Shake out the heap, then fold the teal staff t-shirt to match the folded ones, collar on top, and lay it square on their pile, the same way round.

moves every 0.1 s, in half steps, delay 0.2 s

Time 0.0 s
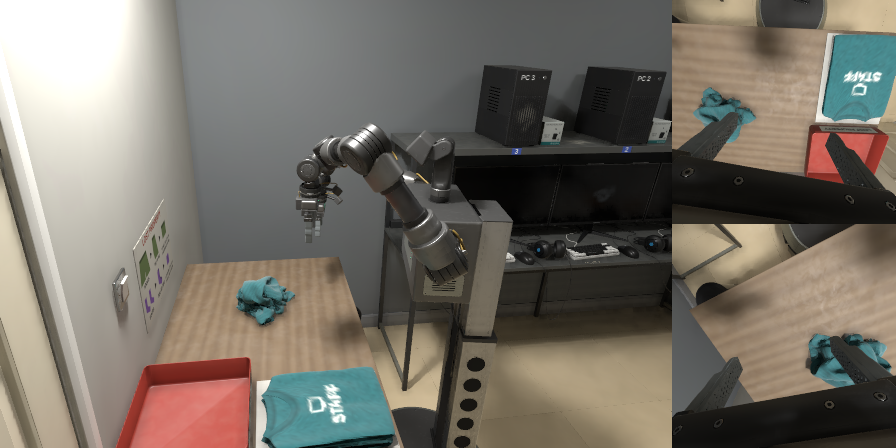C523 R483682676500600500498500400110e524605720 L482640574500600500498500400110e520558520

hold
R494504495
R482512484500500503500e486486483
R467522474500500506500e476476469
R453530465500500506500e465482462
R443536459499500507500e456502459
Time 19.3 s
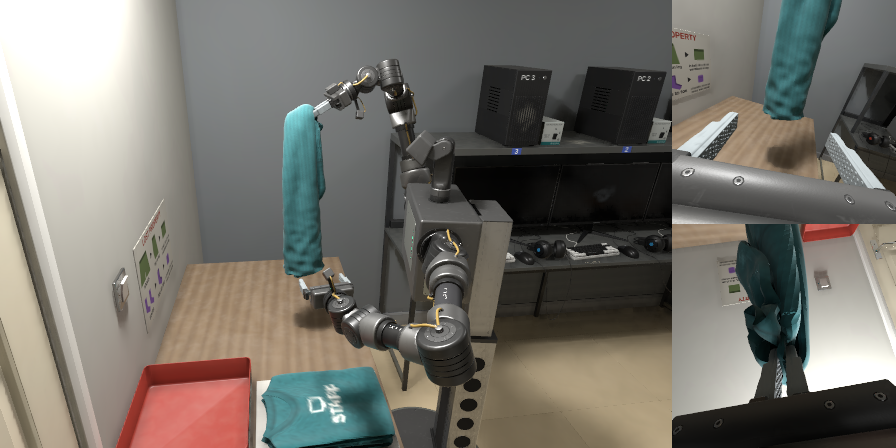C523 R478554611418551473532500405007e557547680 L492658535468509594595500532110e558634426

hold
hold
hold
hold
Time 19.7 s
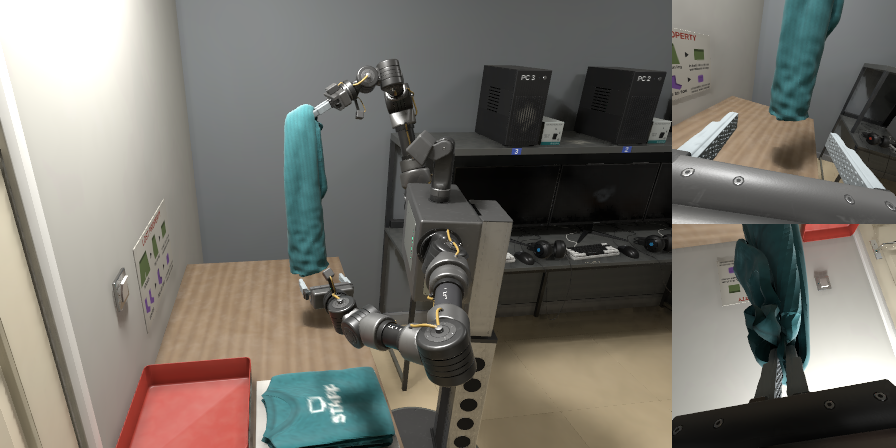C523 R478554611418551473532500405007e557547680 L492658535468509594595500532110e558634426

hold
hold
hold
hold
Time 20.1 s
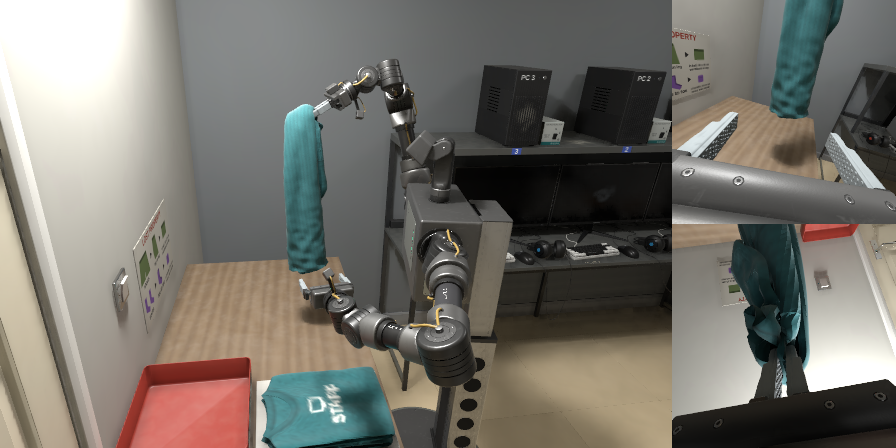C523 R478554611418551473532500405007e557547680 L492658535468509594595500532110e558634426

hold
hold
hold
hold
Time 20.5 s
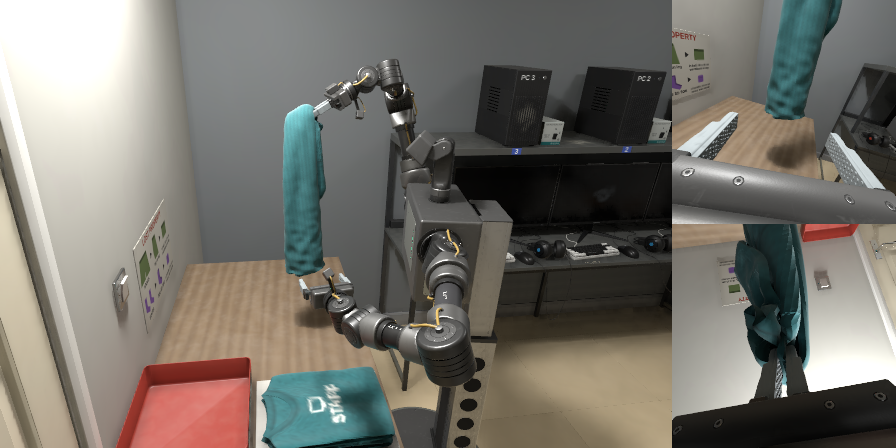C523 R478554611418551473532500405007e557547680 L492658535468509594595500532110e558634426

hold
hold
hold
hold
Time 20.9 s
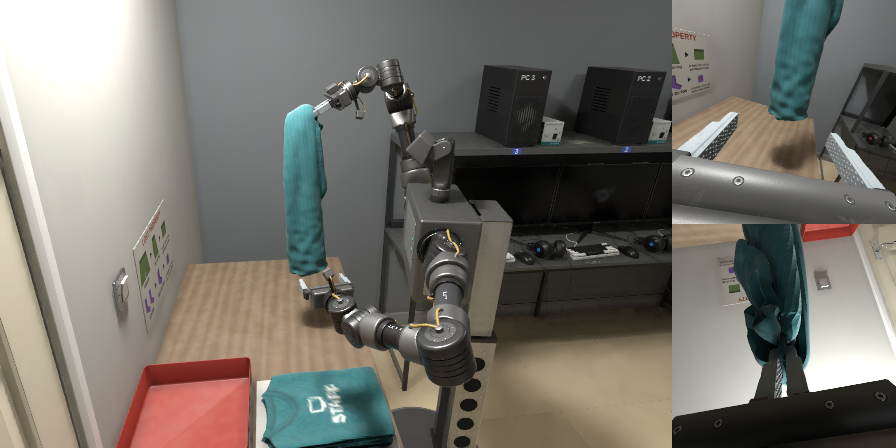C523 R478554611418551473532500405007e557547680 L492658535468509594595500532110e558634426

hold
hold
hold
hold
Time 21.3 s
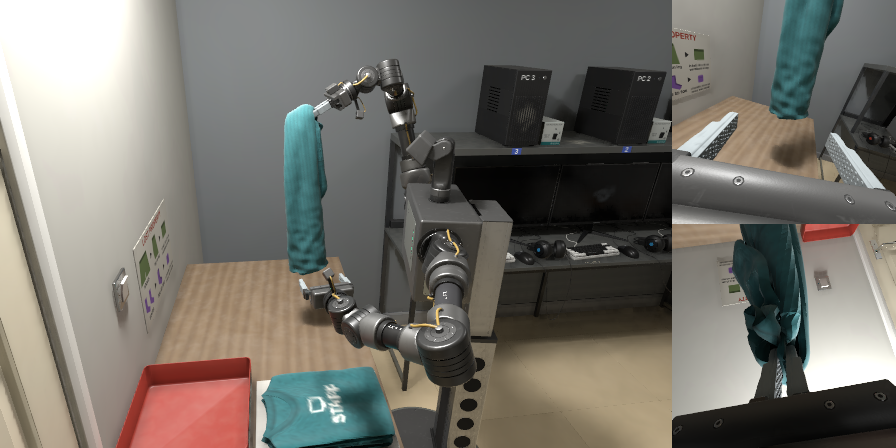C523 R478554611418551473532500405007e557547680 L492658535468509594595500532110e558634426

hold
hold
hold
hold
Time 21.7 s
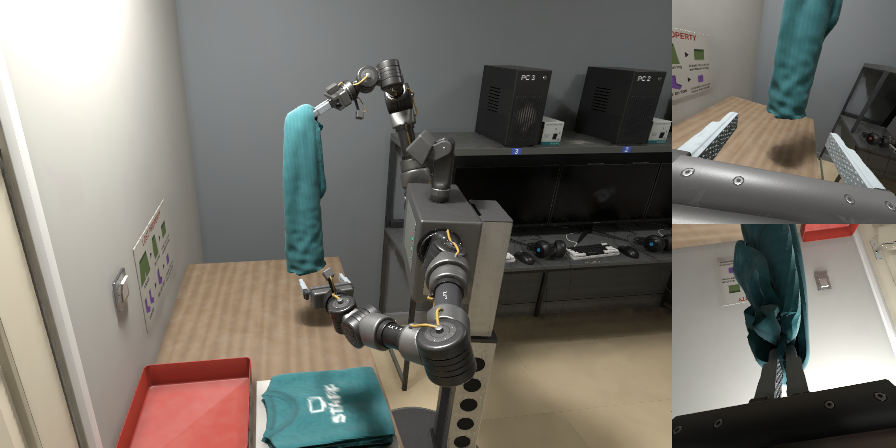C523 R478554611418551473532500405007e557547680 L492658535468509594595500532110e558634426

hold
hold
hold
hold
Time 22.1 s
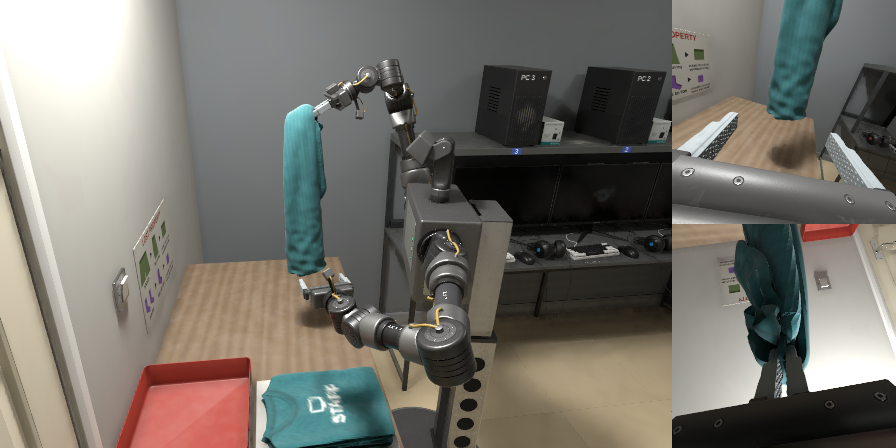C523 R478554611418551473532500405007e557547680 L492658535468509594595500532110e558634426

hold
hold
hold
hold
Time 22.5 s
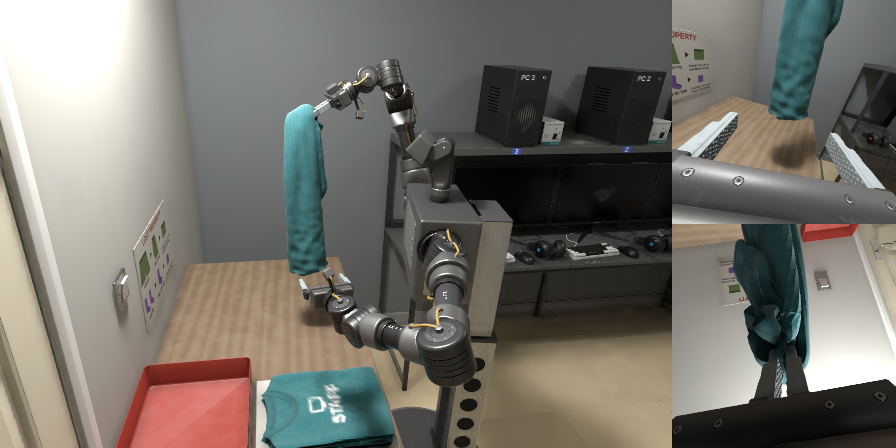C523 R478554611418551473532500405007e557547680 L492658535468509594595500532110e558634426

hold
hold
hold
hold
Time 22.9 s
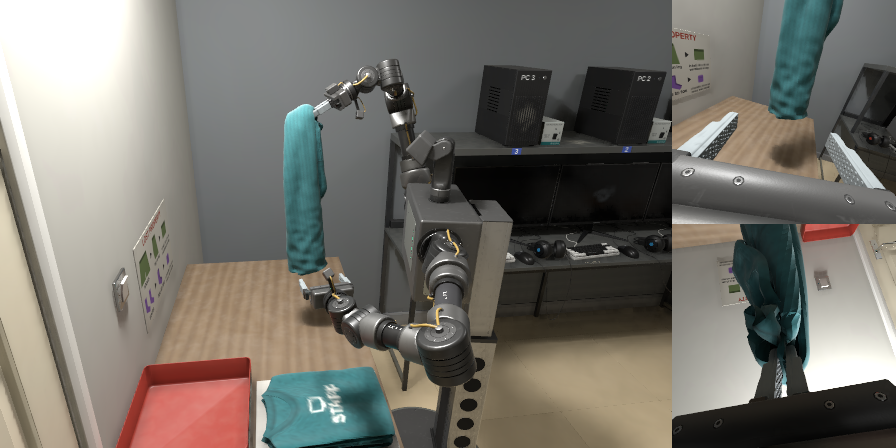C523 R478554611418551473532500405007e557547680 L492658535468509594595500532110e558634426

hold
hold
hold
hold
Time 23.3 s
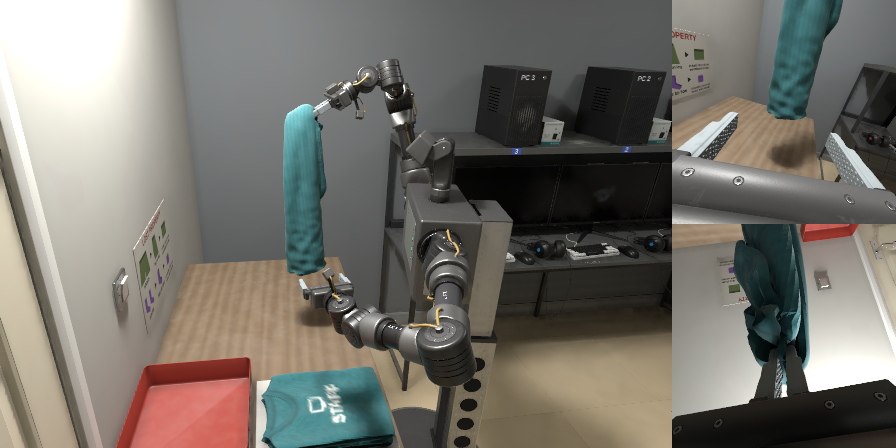C523 R478554611418551473532500405007e557547680 L492658535468509594595500532110e558634426

hold
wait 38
R500492500e500494500 L500492500e500494500
R500480500e500482500 L500480500e500482500
R502466501e500466500 L502466501e500468500
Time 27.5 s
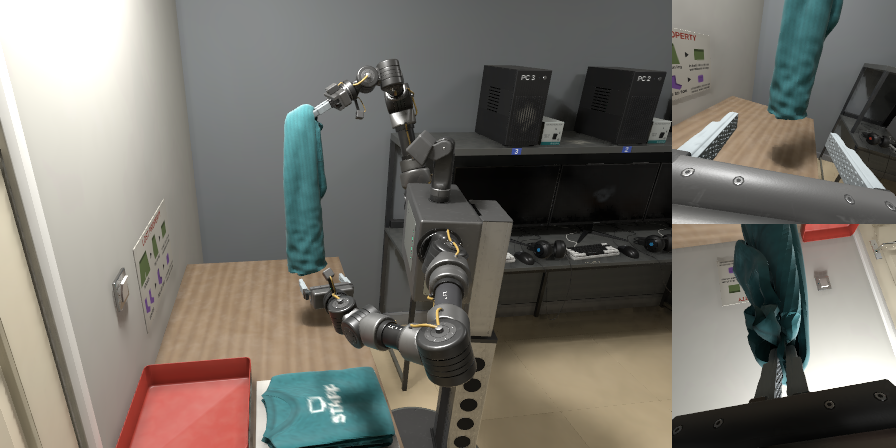C523 R478553611418551473532500405007e557547680 L492658535468509594595500532110e558634426

R502454501e500458500 L502454501e501458498
R502444501e502454494 L502444501e503454500
R503446500e501456496 L500448500e503456500
R501454498e501458498 L500456500e501458498
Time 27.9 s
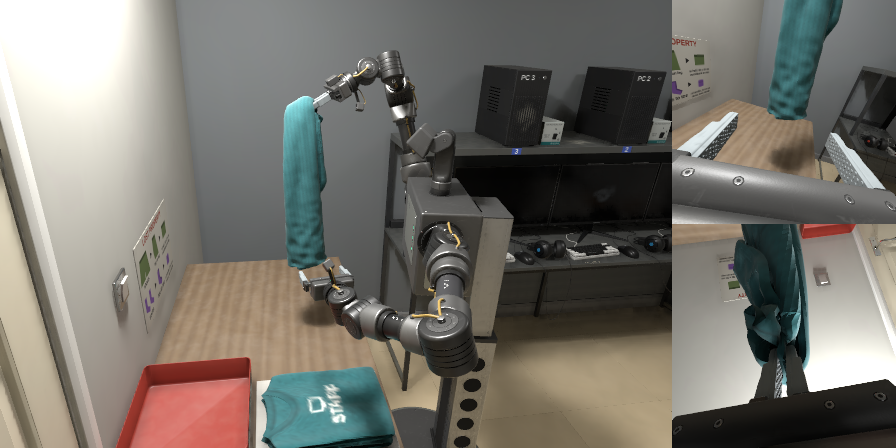C523 R478547611418551473532500405007e557541680 L492652535468509594595500532110e558628425

R500458500e500458500 L500458500e500458500
R499462502e500460503 L500460500e500460500
R500460503e499458502 L500460500e500460500
R502458501e499458502 L500460500e500458500
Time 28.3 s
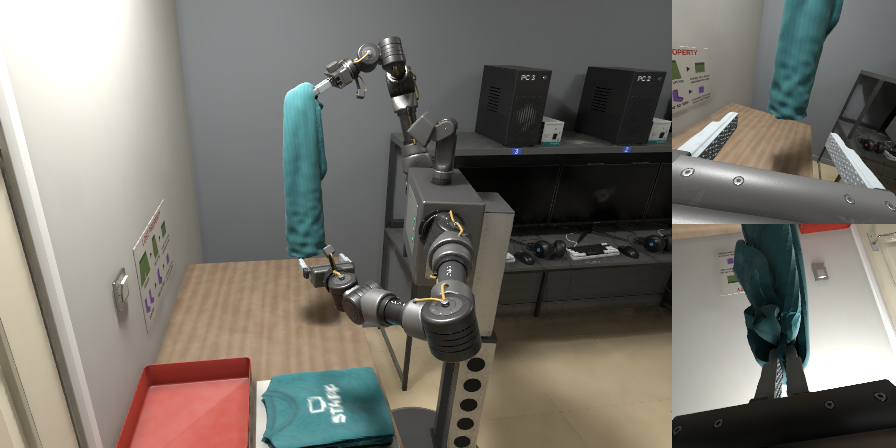C523 R478536611418551473532501405007e557532679 L492641535468509594595500532110e559619425

R501454498e500456500 L502456501e500456500
R501456498e499456502 L500456500e500456500
R500454500e499456502 L500456500e500456500
R500456500e499456502 L500456500e500456500
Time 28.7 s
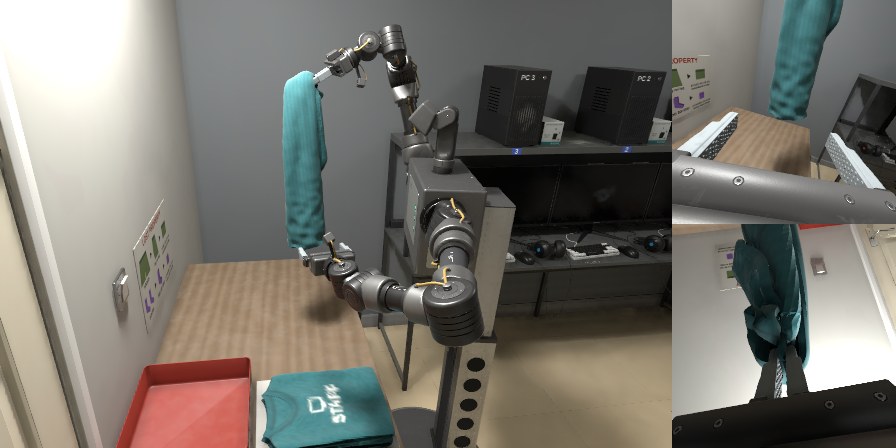C523 R478527611418551473532500405007e557523679 L492632535468509594595500532110e559610425

R502464501e499458504 L502462501e497456500
R502476501e498466509 L502476501e497462500
L500490500
R500496500
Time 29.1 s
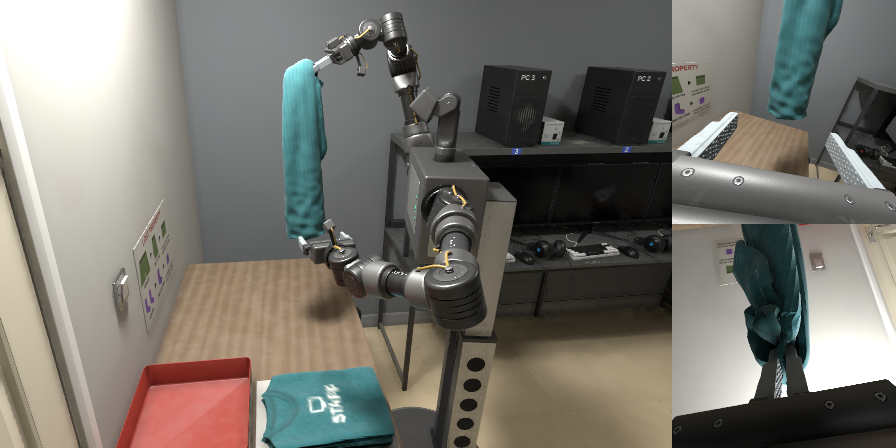C523 R478519611418551473532500405007e557514679 L492624535468509594595500532110e559601425

hold
hold
hold
hold
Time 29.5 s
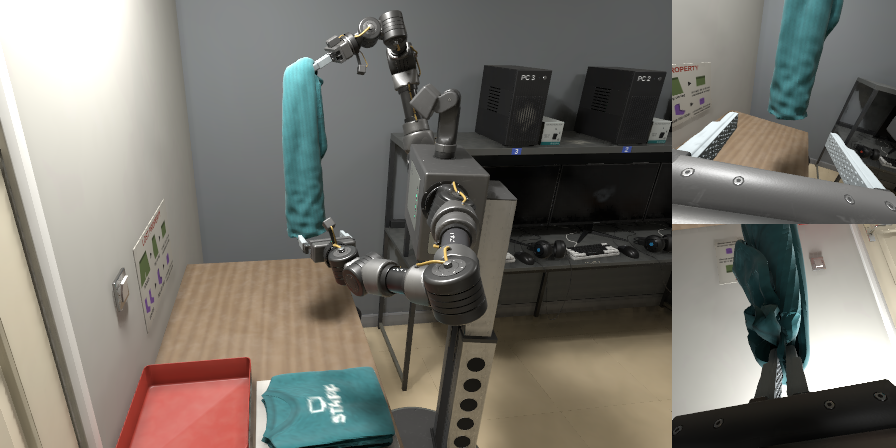C523 R478519611418551473532500405007e557512680 L492624535468509594595500532110e558599426

L502498501
hold
hold
hold
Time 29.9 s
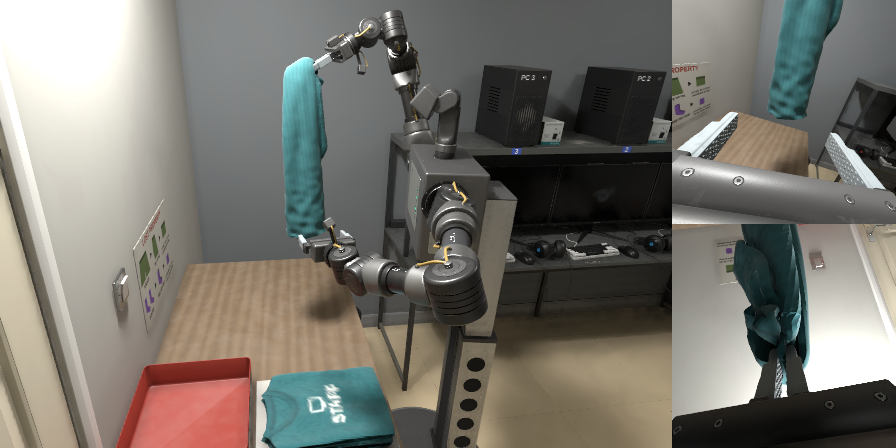C523 R478519611418550473532500405007e557512680 L492623535468509594595500532110e558599426

hold
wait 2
R502502501504496501500 L502502501
R502504501510490501500 L500506503
R500508503517484499500 L502510504
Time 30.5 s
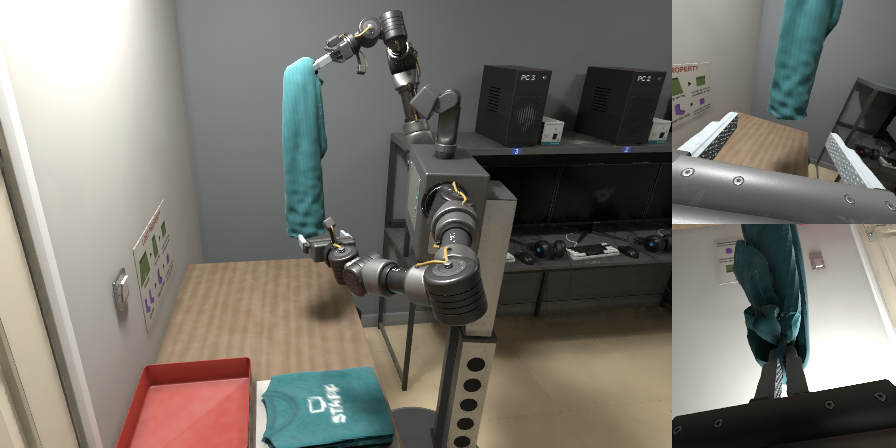C523 R478519611418551473532501405007e557512680 L492623535468509594595500532110e558599426

R500510503521480500500 L500514506
R500512503524478500500 L500516506498502499500
R502512504527476499500 L500516506
R502512504528476498500 L500516506
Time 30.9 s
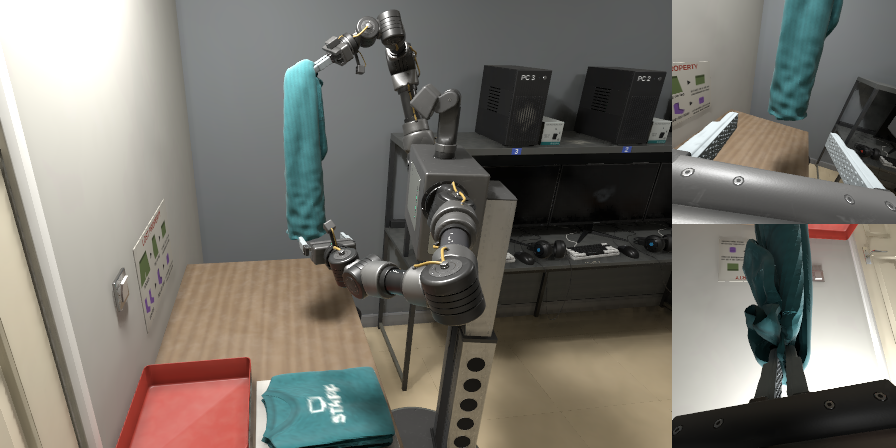C523 R479521611422554470543513411007e556512681 L492626535468509594595500532110e557599426

R502514504530476499500 L502518507
R500514503528476501500 L500518506497502500500
R500514503527476499500 L500518506
R500514506527476499500 L500518506
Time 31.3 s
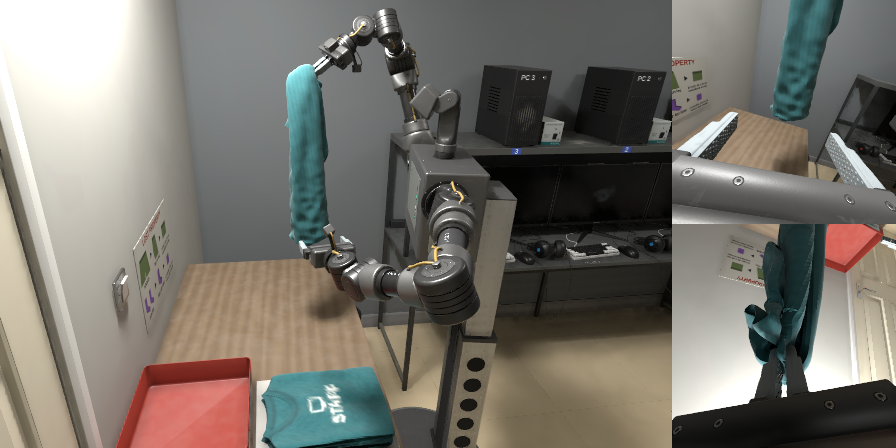C523 R479524612427561469558529424007e556512681 L492629537469510595595500531110e555599426

R500512506528474498500 L501518508
R502512504528476498500 L501518508
R502512504527476499500e510490482 L502518507498502499500
R502512504527476499500 L502518507
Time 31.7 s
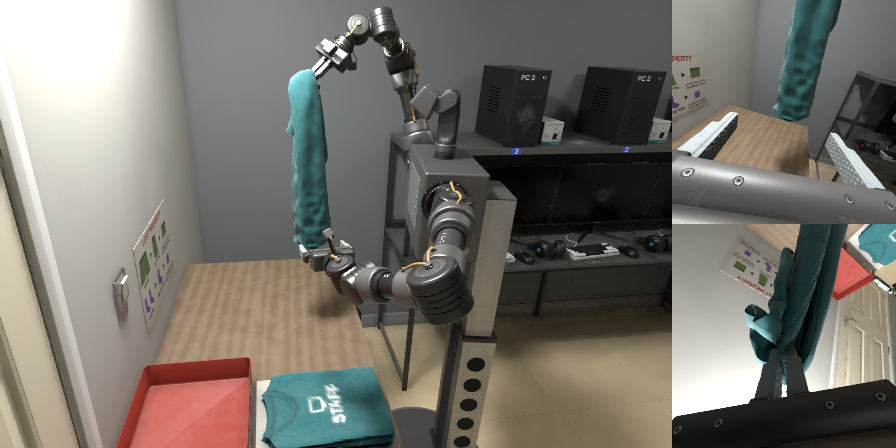C523 R479527613434568469570542442007e555512679 L492633538470511595595500530110e552600427

R503512505528476501500 L502518507
R502514507527474499500 L501518508e493516502
R500512506527474499500 L501518508
R502512504524472500500 L501520508497502500500
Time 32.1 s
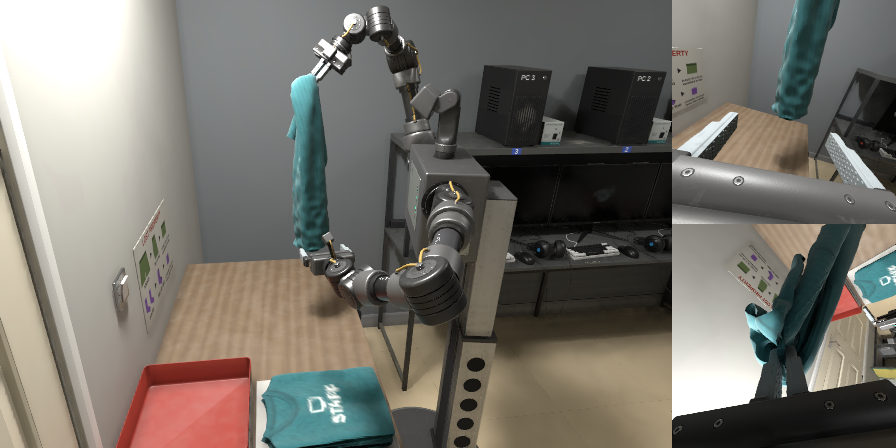C523 R479529614439574473578551465007e557510675 L492637540471512595596500529110e549601428

R503512503521470500500 L502518507
R503512503520468501500 L502518507500502500500
R502510504520468501500 L501520508500502500500
R502510504520470501500 L501520508
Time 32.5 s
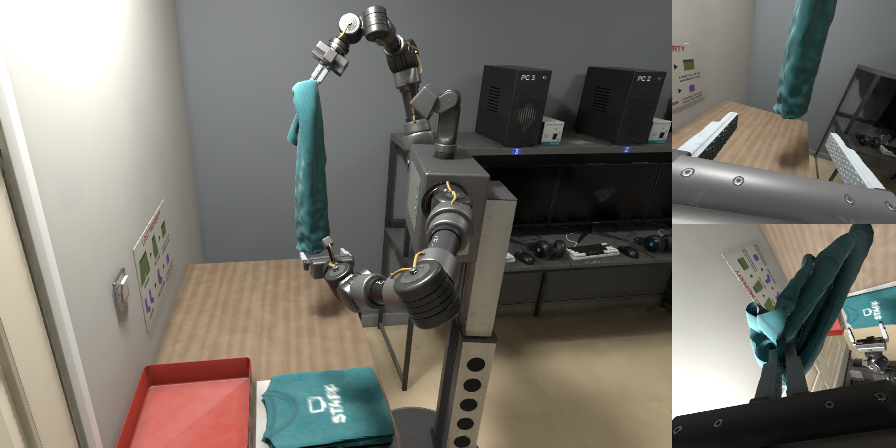C523 R479532614445579473583555490007e557510673 L492641541472512595596500528110e546603429

R500512503520470501500 L501520508
R500514503521468500500 L502520507498502499500
R500512503521468500500e491500489 L502518507
R502510504518470500500 L502518510
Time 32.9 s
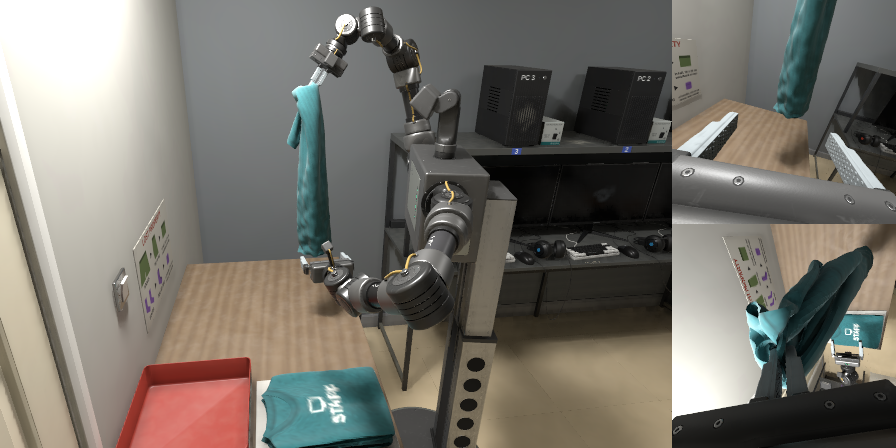C523 R479535615450582473582555517007e557509672 L492645543473513595596500527110e543605430

R502512504518470500500 L502520510500502500500
R502512504520468501500 L502518510
R502510504521468500500 L502518510
R502510504521470500500 L502520510
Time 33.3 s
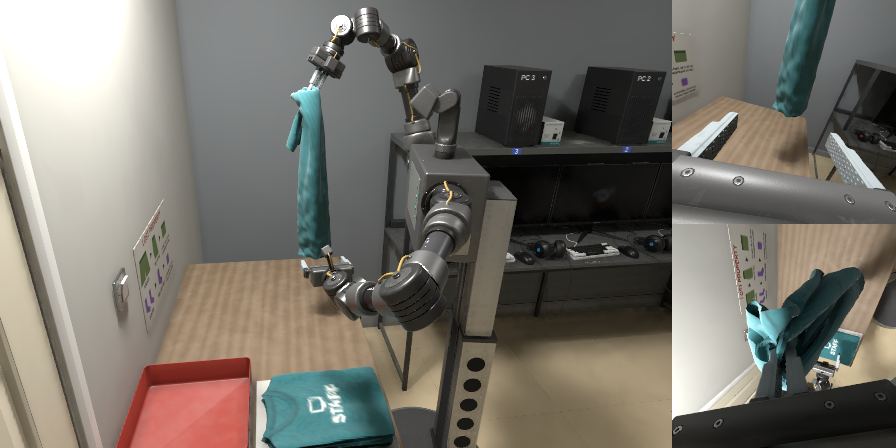C523 R479537616456586475575551542007e556509669 L493649545475513596597500526110e540607431

R502510501520470501500e494498479 L502520507500502500500
R502512501520468501500 L502520507
R499512504520468501500 L499518507498502499500
R500512506518468500500 L499518510
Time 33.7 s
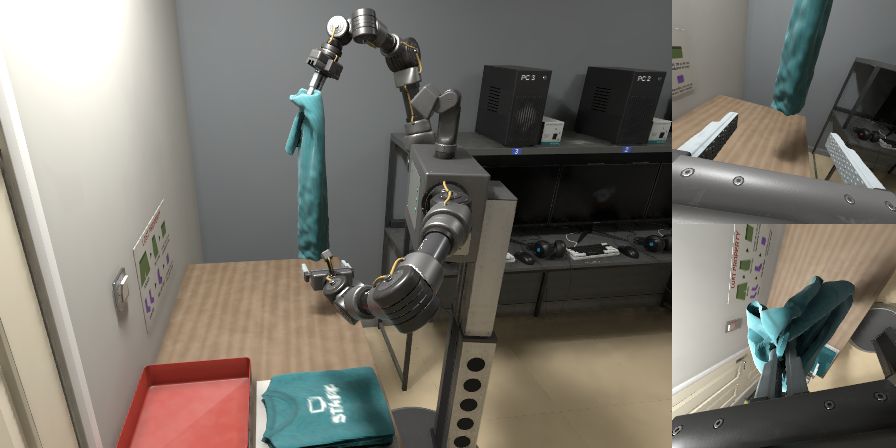C523 R480540616461589478563543565007e556508665 L493653546476513596597500525110e537609433

R502510504517468499500 L501518511497502500500
R502512501514466499500e489502491 L502518510
R500512500513466500500e488502495 L501518508500502500500
R497514503513466500500e492502493 L501518508500502500500
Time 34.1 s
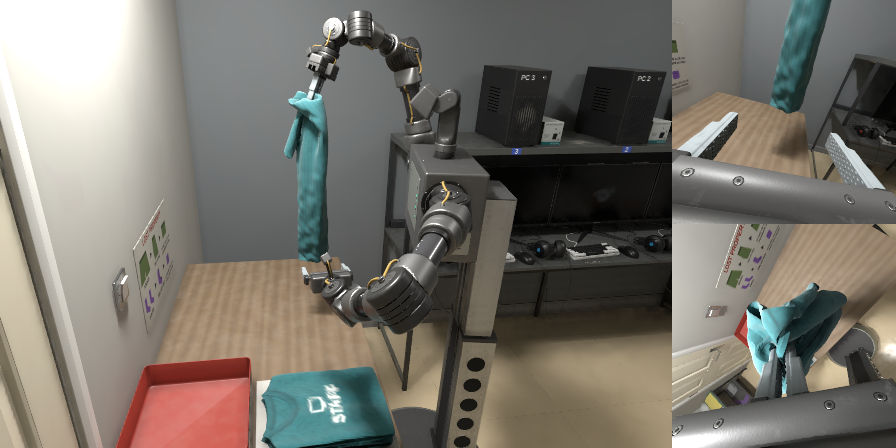C523 R479542617466592481546534582007e556507661 L493657549477514596597500523110e535611434

R498512506514466499500e496500489 L499518510
R500510506514464499500e492500488 L501518508497502500500
R503510503514464499500e494500489 L503520508
R502512501513466500500e498500487 L502520510498502499500
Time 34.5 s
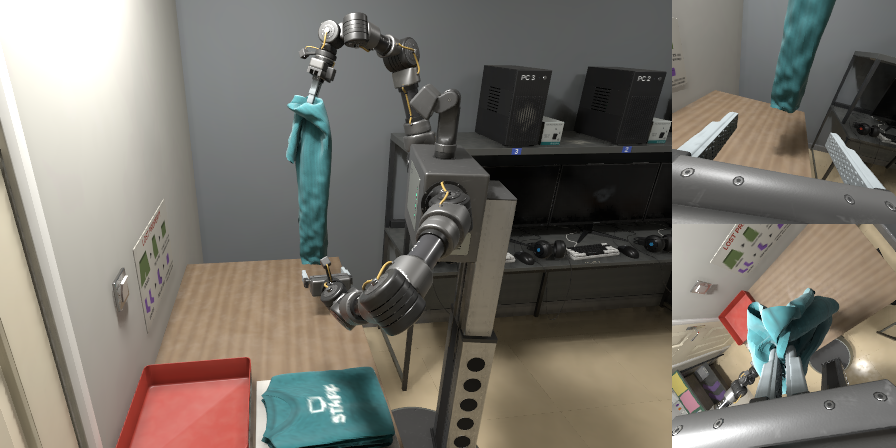C523 R479545618470594482524525594007e554508659 L493661550478515596597500522110e532613436

R500512503511466499500e497502485 L502518510
R499512504513464498500e494502482 L499518510498502499500
R497512503514466499500e494500482 L499518510
R497512503514466499500e494500482 L501518508499502502500
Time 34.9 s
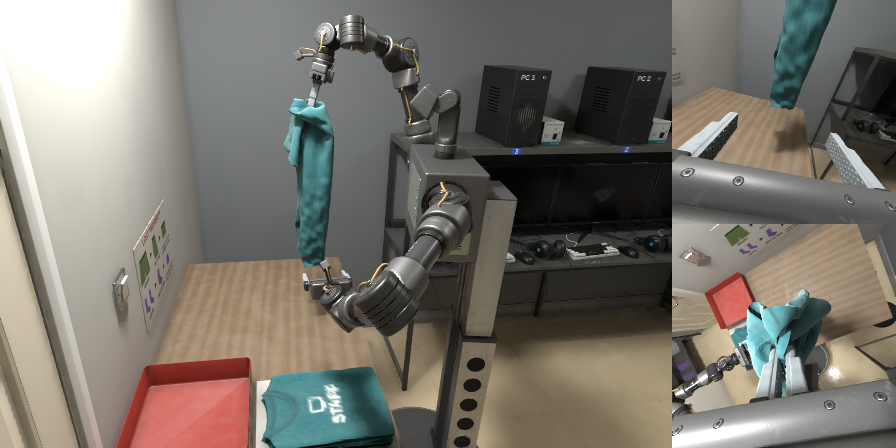C523 R479548618475596484499517599007e553508657 L493665552479516597598500521110e529615438

R499512502513466500500e493502481 L502518507499502502500
R499510502511466499500 L502516507
R500510503511470499500 L501516508498502499500
R499508504508476499500 L501512508
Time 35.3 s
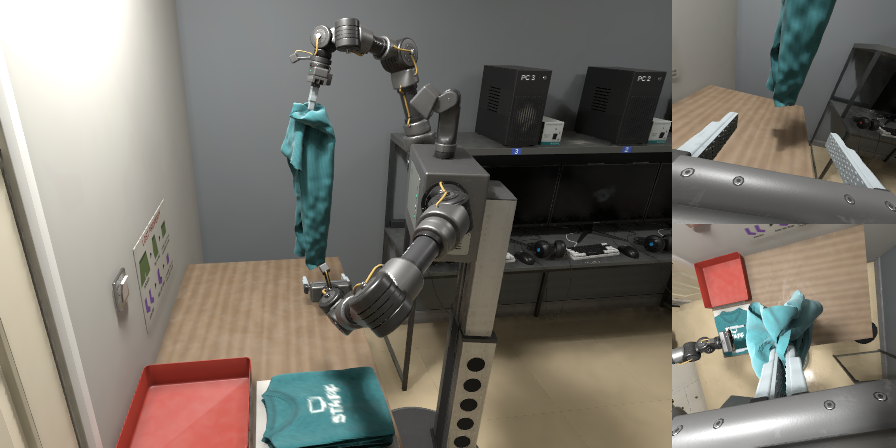C523 R478550619479597487475508596007e551508653 L493669554481516597598500519110e527617440

R500506503507482501500e492502491 L502508507
R500502503504490501500 L502504504
hold
hold
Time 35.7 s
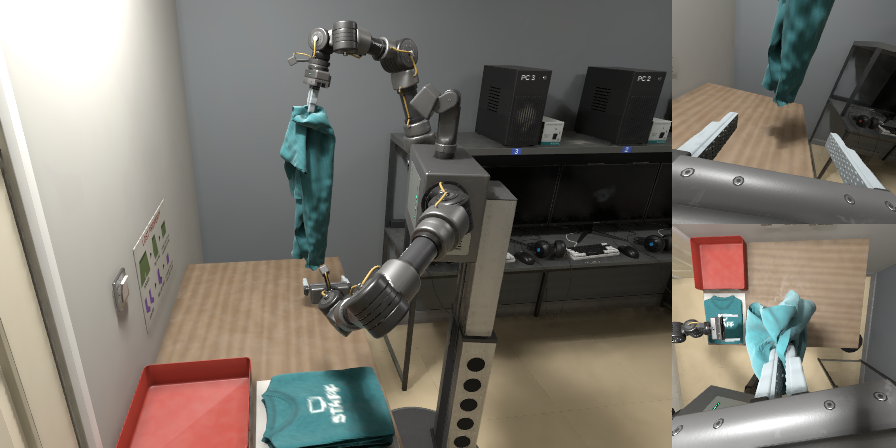C523 R478552619481598490460502592006e551508651 L493671555482517597598500519110e525619442

hold
hold
hold
L500500500
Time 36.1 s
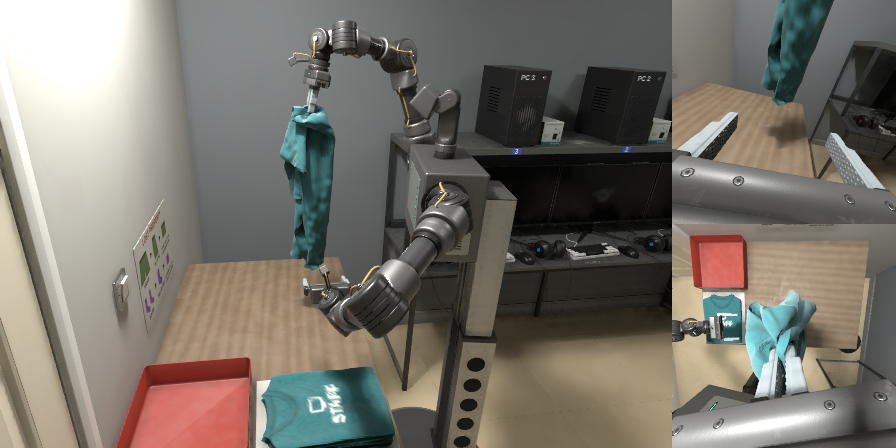C523 R478552619481598490459502591006e550508650 L493671555482517597598500519110e525619442

R500500500
hold
hold
hold
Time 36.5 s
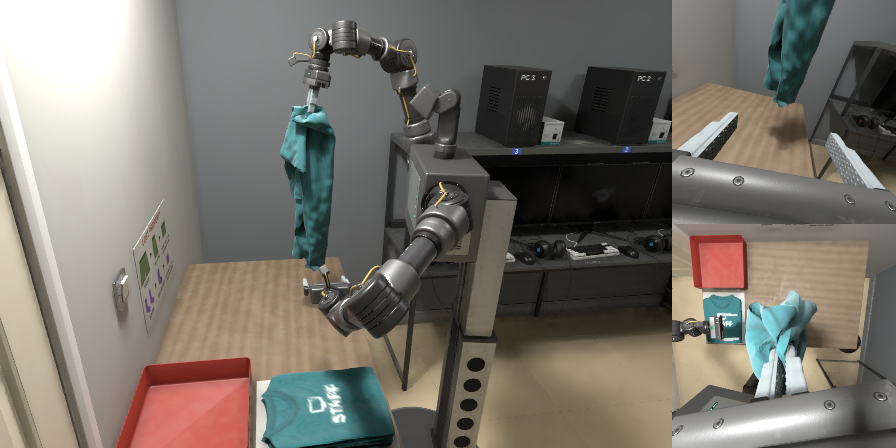C523 R478552619481598490459502591006e550508650 L493671555482517597598500519110e525619442

hold
hold
hold
hold
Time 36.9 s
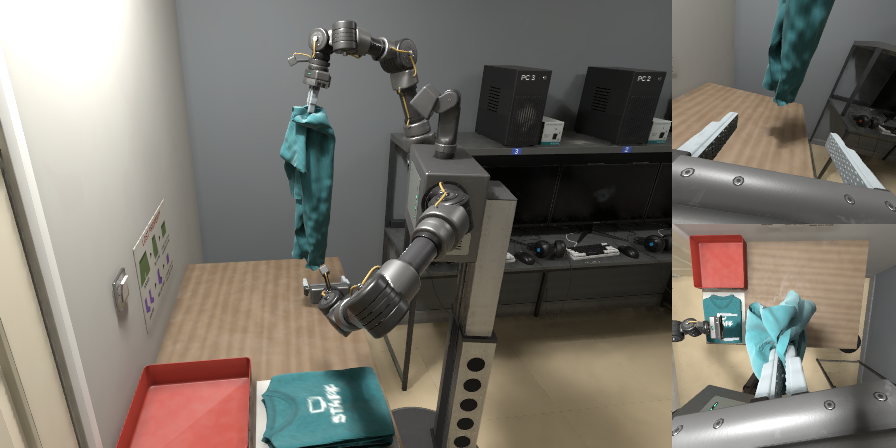C523 R478552619481598490459502591006e550508650 L493671555482517597598500519110e525619442

hold
hold
hold
hold
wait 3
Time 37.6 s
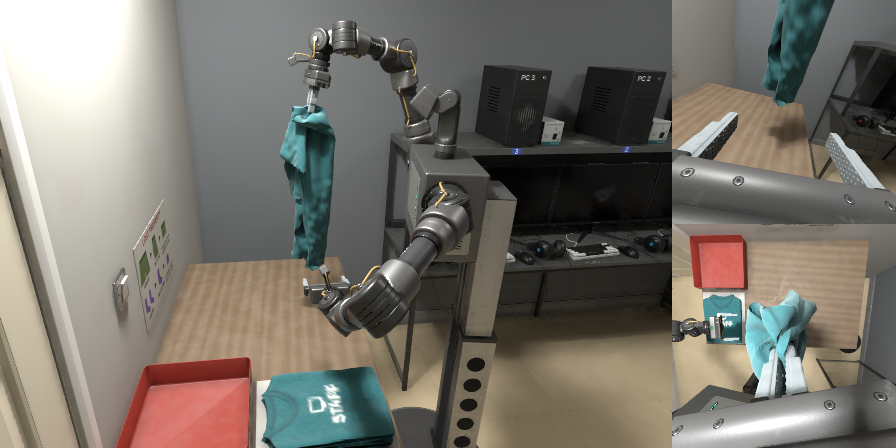C523 R478552619481598490459502591006e550508650 L493671555482517597598500519110e525619442

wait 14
L497504510500504500496
L490508523500508500487
L484514537500510500500
L481518547500512500490
L480520554500516500500
L478520560500518500490
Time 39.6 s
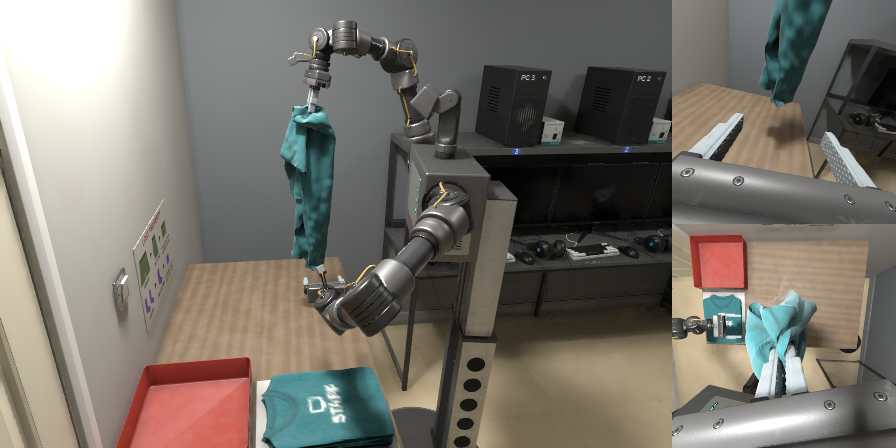C523 R478552619481598490459502591006e550508650 L492673559486517598599500514097e521621445

L476522561500518500500
L473522559499516502491
L474522557499516502500e450512568
L476522556498516499491
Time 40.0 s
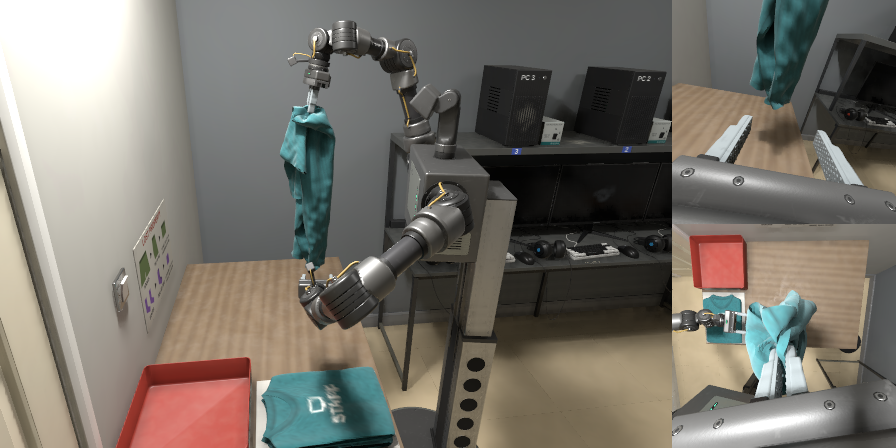C523 R478552619481598490460502591006e550508650 L487677571498517599600500502077e510625457

L477522554498516499500
L478520550500514500496
L480516541500512500500
L487510531500510500500
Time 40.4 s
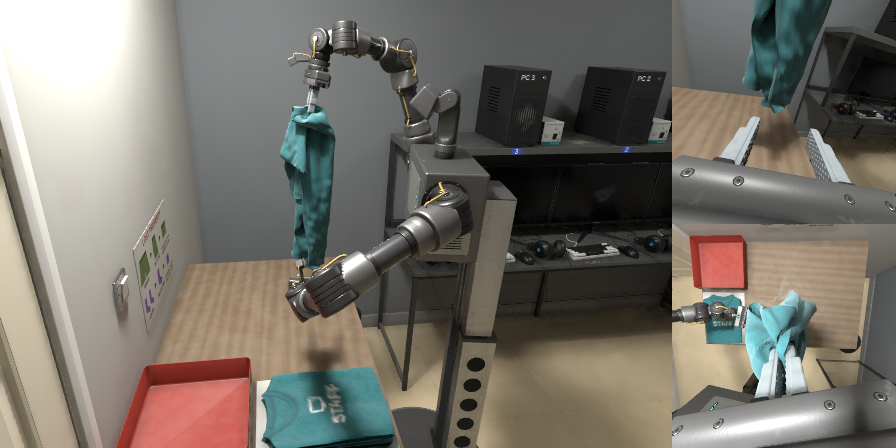C523 R478552619481598490460502591006e550508650 L482682583510517598599500490059e500628470

L494506516
L499502504
hold
hold
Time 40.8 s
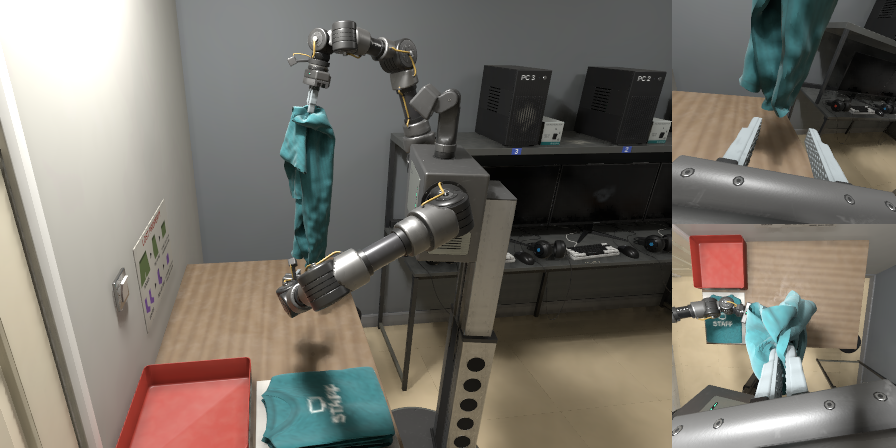C523 R478552619481598490459502591006e550508650 L479684590517517597598500483055e496630479

hold
L498500509500504500503
L496502520500508500494
L495502533502512501500
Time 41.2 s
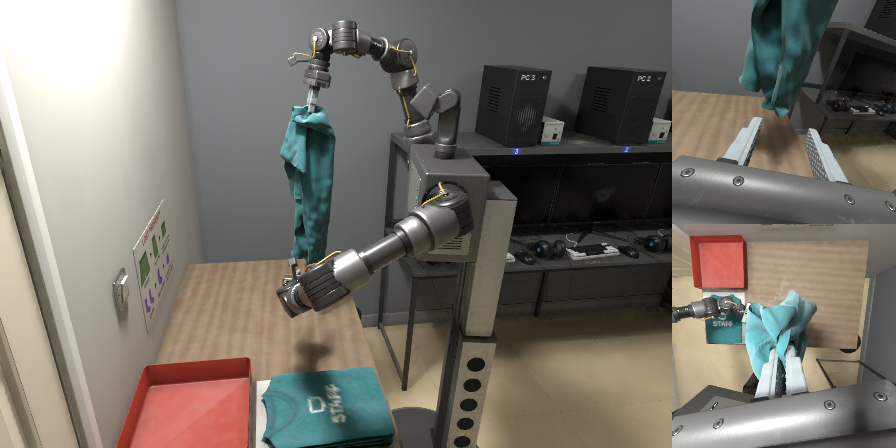C523 R478552619481598490459502591006e550508650 L479684589517517597599500483055e497630479

L496504541503516500487
L498504546503520500500
L499504547503522500497
L502502549503522500500
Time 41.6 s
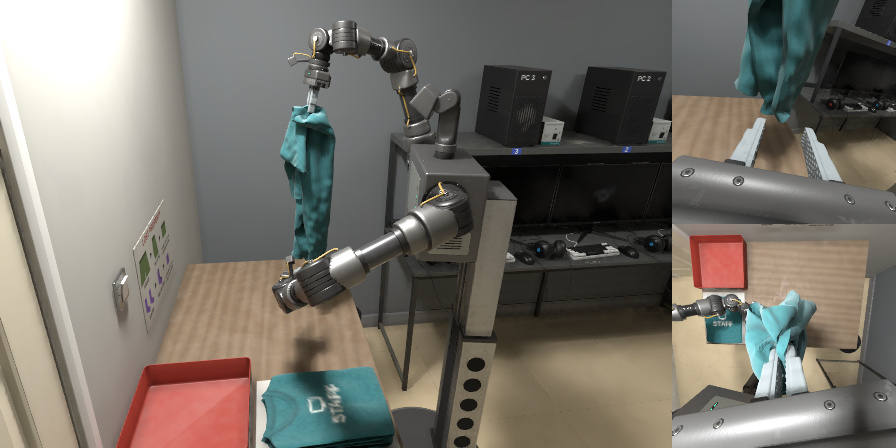C523 R478552619481598490460502591006e550508650 L478685595525516596597500475045e494632487

L507504551501518498500
L512506553500512500500
L515508553500508500500
L519506548
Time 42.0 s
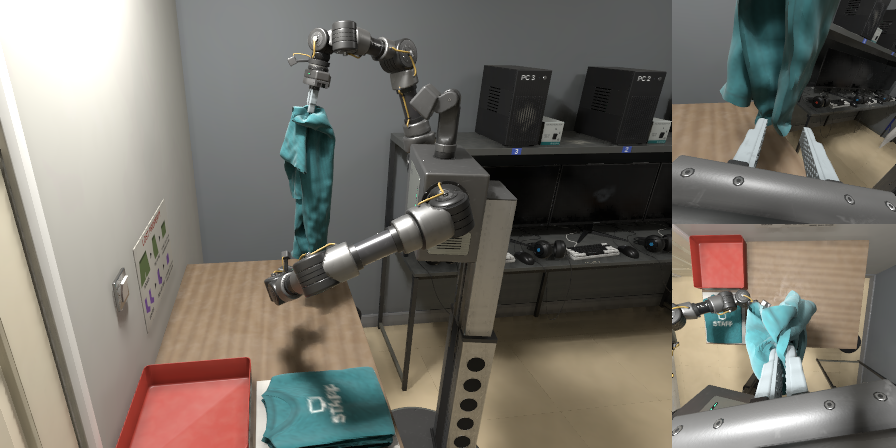C523 R478552619481598490459502591006e550508650 L478686605539514591592500461042e491634501

L521504540500504500500
L521502531
L514502523
L508502512
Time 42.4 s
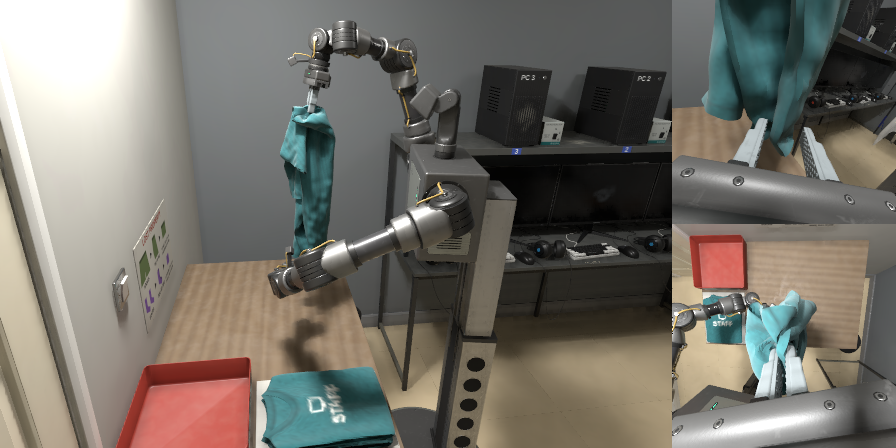C523 R478552619481598490459502591006e550508650 L482687615543514589590500457042e490636510

hold
L500500500500502500500
hold
hold
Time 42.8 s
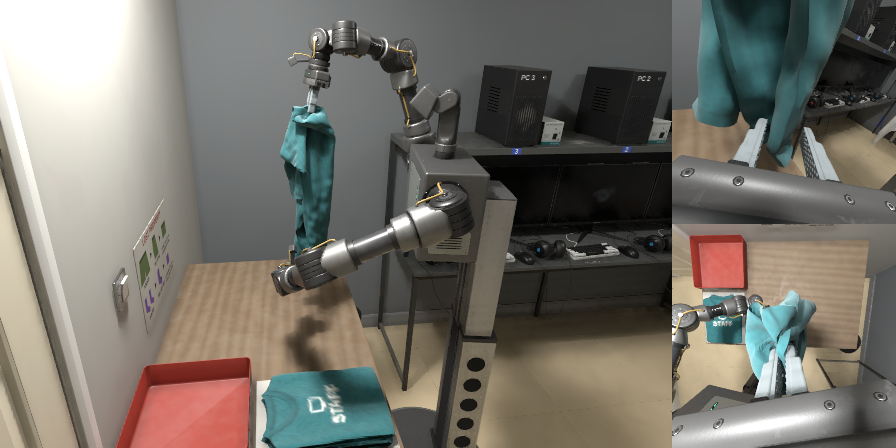C523 R478552619481598490459502591006e550508650 L484687619544514589590500456042e490637512

hold
hold
hold
hold
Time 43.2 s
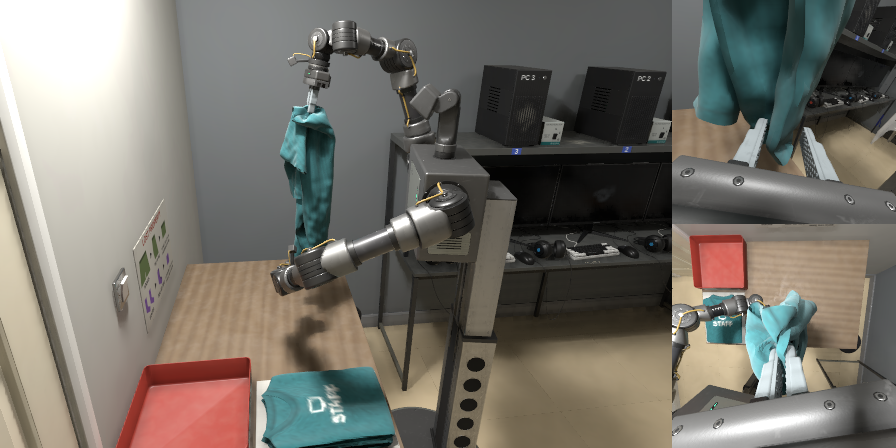C523 R478552619481598490459502591006e550508650 L484688619544514588589500455042e490637513

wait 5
L501500498500500500460
L500500500500500500460
L500500500500500500460
L502500501500500500460
hold
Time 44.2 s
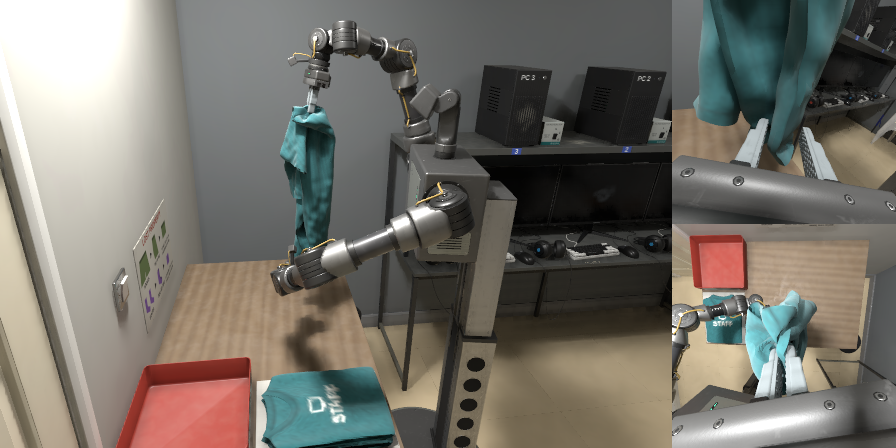C523 R478552619481598490459502591006e550508650 L483688618544514589589500455032e490637513

hold
hold
hold
hold
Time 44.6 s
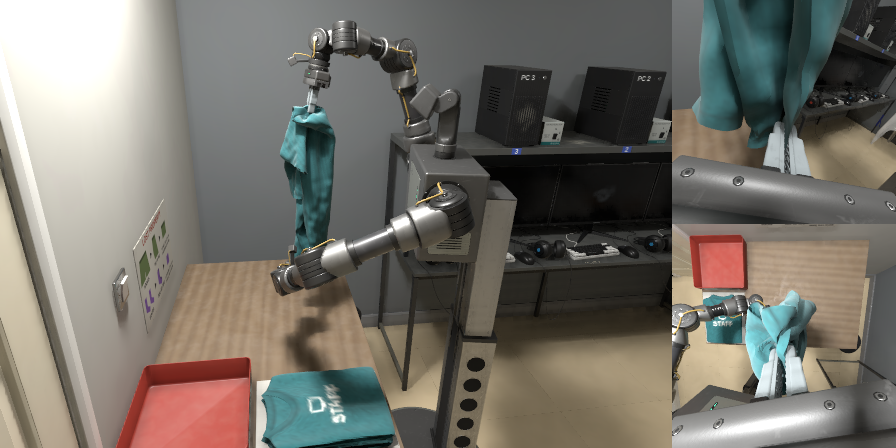C523 R478552619481598490459502591006e550508650 L484688619544514589589500455003e490637513

hold
hold
hold
hold
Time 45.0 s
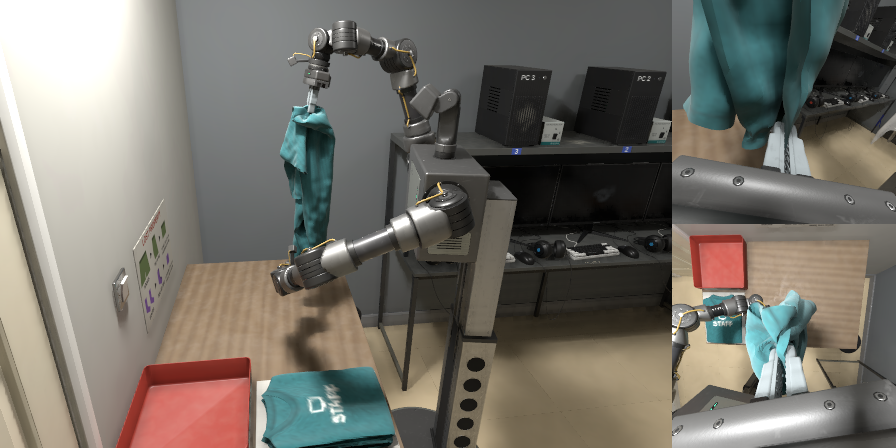C523 R478552619481598490459502591006e550508650 L484688619544514589589500455003e490637513

hold
hold
hold
hold
hold
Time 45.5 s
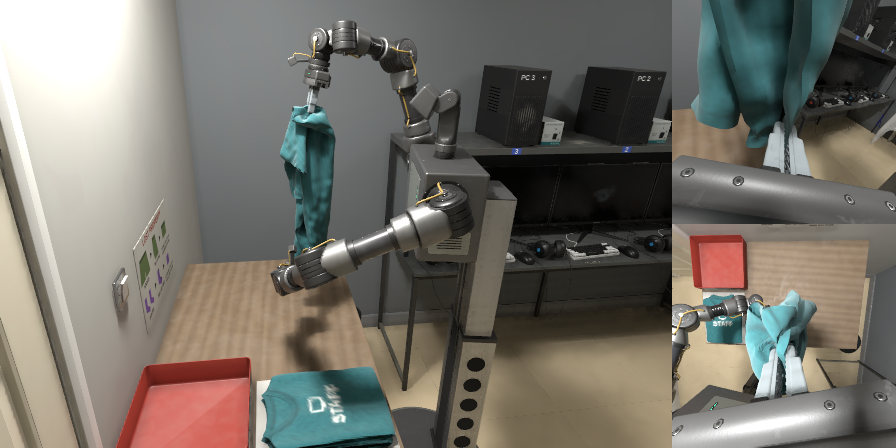C523 R478552619481598490459502591006e550508650 L484688619544514589589500455003e490637513

hold
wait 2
R501500508 L500492484496498502500
R500504518 L497486466490496505500
R499508528500502500500 L495480448485492505500
